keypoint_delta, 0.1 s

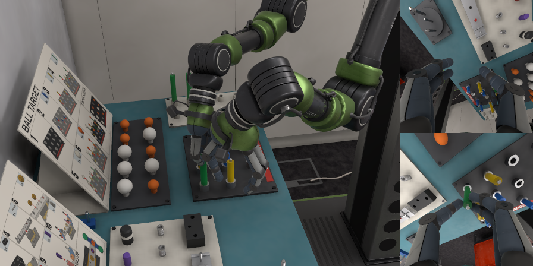R -21 737 919, 0 100 0, 34 0 94, 10, tips 0 -14 144, 12 13 146, -12 13 146. L 43 637 723, 0 100 0, -90 0 44, 48, tips 0 33 146, 12 -32 147, -12 -32 147. Base. Camera 843, -2 59 81, 100 4 0

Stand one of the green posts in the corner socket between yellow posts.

R498470514496500488504500509t500493500i500507500m500507500 L500500500496499502505499498t500500500i500500500m500500500 B500500500
